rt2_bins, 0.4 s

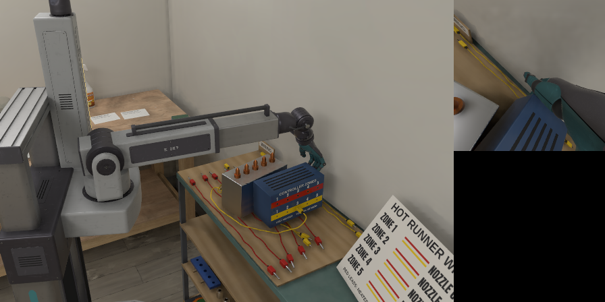R 745 147 1005, -28 -13 -95, 85 42 -31, 0, tips 64 96 80, 23 88 110, 5 92 116, -14 86 111, -38 75 96. Base. Camera 249 -1257 1884, 13 87 -48, 99 -14 1

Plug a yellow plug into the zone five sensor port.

0 128 129 128 128 127 129 255 128 128 128 129 129 129 128 128 128 128 129 128 129 128 127 128 128 128
